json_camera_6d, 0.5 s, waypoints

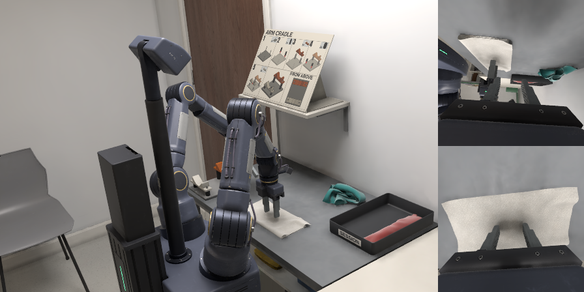R 196 244 1806, 11 93 35, 53 25 -81, 49. L 168 104 1928, 48 75 -45, 85 -27 46, 44. Base. Camera 913, -11 -93 -35
{"right": {"position": [0.196, 0.244, 1.806], "rotation": [0.843, -0.273, 0.464, 0.527, 0.245, -0.813], "gripper": 0.049}, "left": {"position": [0.168, 0.104, 1.928], "rotation": [-0.223, 0.604, 0.765, 0.847, -0.269, 0.459], "gripper": 0.044}, "base": [0.000, 0.000, 0.000]}

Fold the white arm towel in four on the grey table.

{"right": {"position": [0.197, 0.257, 1.810], "rotation": [0.843, -0.273, 0.464, 0.528, 0.246, -0.813], "gripper": 0.049}, "left": {"position": [0.168, 0.104, 1.928], "rotation": [-0.223, 0.604, 0.765, 0.847, -0.269, 0.459], "gripper": 0.044}, "base": [0.000, 0.000, 0.000]}
